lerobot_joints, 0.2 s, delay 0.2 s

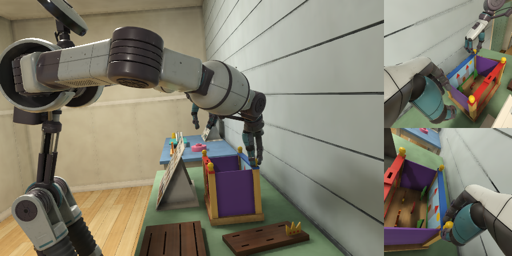R joints 103 45 -107 92 107 -39 -28, 734 -127 990, 0 0 -100, 43 90 0, 13, tips 22 40 154, 30 74 155, 6 73 155. L joints 125 70 -121 122 -92 36 -150, 584 215 1102, -13 -26 -96, -89 45 0, 38, tips 21 -29 153, 30 -87 154, 6 -87 155. Torso joints 541. Base. Camera 474 -1225 1252, 4 99 -11, 100 -5 -9
{"right_j1.pos": 102.6, "right_j2.pos": 45.0, "right_j3.pos": -106.6, "right_j4.pos": 91.8, "right_j5.pos": 106.7, "right_j6.pos": -38.6, "right_j7.pos": -28.1, "right_grip.pos": 11, "right_thumb_x.pos": 21.8, "right_thumb_y.pos": 40.0, "right_thumb_z.pos": 153.6, "right_index_x.pos": 30.0, "right_index_y.pos": 74.2, "right_index_z.pos": 154.9, "right_middle_x.pos": 5.8, "right_middle_y.pos": 73.4, "right_middle_z.pos": 154.8, "left_j1.pos": 124.8, "left_j2.pos": 69.7, "left_j3.pos": -121.4, "left_j4.pos": 121.8, "left_j5.pos": -91.5, "left_j6.pos": 36.5, "left_j7.pos": -149.9, "left_grip.pos": 32, "left_thumb_x.pos": 21.3, "left_thumb_y.pos": -28.7, "left_thumb_z.pos": 153.1, "left_index_x.pos": 30.2, "left_index_y.pos": -87.0, "left_index_z.pos": 154.2, "left_middle_x.pos": 5.6, "left_middle_y.pos": -86.9, "left_middle_z.pos": 154.5, "t1.pos": 540.9, "forward.pos": 0.0, "left.pos": 0.0, "turn_left.pos": 0.0}

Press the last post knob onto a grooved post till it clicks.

{"right_j1.pos": 102.6, "right_j2.pos": 45.0, "right_j3.pos": -106.6, "right_j4.pos": 91.8, "right_j5.pos": 106.7, "right_j6.pos": -38.6, "right_j7.pos": -28.2, "right_grip.pos": 0, "right_thumb_x.pos": 21.7, "right_thumb_y.pos": 45.7, "right_thumb_z.pos": 151.7, "right_index_x.pos": 30.1, "right_index_y.pos": 70.8, "right_index_z.pos": 154.0, "right_middle_x.pos": 5.7, "right_middle_y.pos": 72.1, "right_middle_z.pos": 153.9, "left_j1.pos": 124.8, "left_j2.pos": 69.7, "left_j3.pos": -121.4, "left_j4.pos": 121.8, "left_j5.pos": -91.5, "left_j6.pos": 36.5, "left_j7.pos": -149.9, "left_grip.pos": 32, "left_thumb_x.pos": 21.4, "left_thumb_y.pos": -28.8, "left_thumb_z.pos": 153.1, "left_index_x.pos": 30.1, "left_index_y.pos": -87.2, "left_index_z.pos": 154.1, "left_middle_x.pos": 5.6, "left_middle_y.pos": -86.6, "left_middle_z.pos": 154.5, "t1.pos": 541.0, "forward.pos": 0.1, "left.pos": 0.0, "turn_left.pos": 0.0}
